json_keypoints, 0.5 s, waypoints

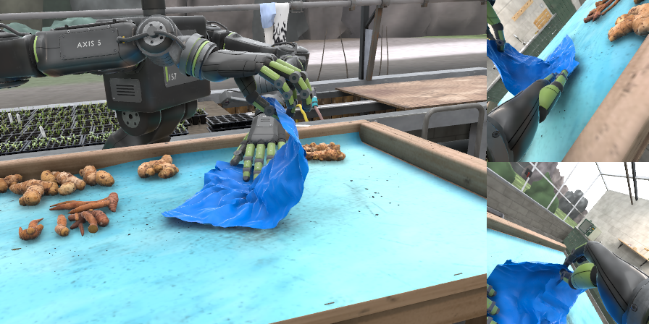R 569 -372 1043, 48 11 -87, 85 20 49, 15, tips 22 45 122, 22 60 123, 4 91 125, -12 96 121, -25 78 108. L 452 -233 872, 6 -14 -99, -33 93 -15, 30, tips 55 -104 74, 26 -142 98, 4 -155 100, -18 -143 99, -40 -123 85. Camera 843 -971 1181, -48 82 -31, 87 49 -5
{"right": {"points": [511.4, -384.6, 1147.9, 554.0, -375.1, 1034.8, 583.4, -368.3, 1051.7], "thumb": [22.3, 45.5, 121.8], "index": [22.3, 59.7, 122.7], "middle": [3.7, 90.5, 125.0], "ring": [-12.1, 96.1, 121.3], "little": [-24.5, 78.4, 108.2]}, "left": {"points": [445.2, -216.0, 990.8, 444.0, -209.3, 868.4, 460.3, -256.0, 876.0], "thumb": [55.1, -103.7, 74.0], "index": [25.8, -142.3, 98.2], "middle": [4.2, -155.1, 100.3], "ring": [-17.8, -143.5, 98.8], "little": [-39.5, -122.8, 85.0]}}

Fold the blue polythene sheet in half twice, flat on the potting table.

{"right": {"points": [490.9, -389.4, 1150.3, 539.4, -378.1, 1040.7, 556.4, -374.2, 1050.5], "thumb": [23.0, 49.9, 120.3], "index": [21.4, 54.5, 120.7], "middle": [3.8, 89.8, 124.6], "ring": [-12.0, 95.8, 121.1], "little": [-24.4, 78.6, 108.2]}, "left": {"points": [445.6, -217.1, 989.2, 443.9, -209.3, 866.9, 460.2, -255.8, 873.9], "thumb": [55.4, -103.4, 74.6], "index": [25.9, -141.6, 99.0], "middle": [4.0, -153.7, 102.1], "ring": [-17.7, -142.8, 99.5], "little": [-39.5, -122.1, 85.8]}}
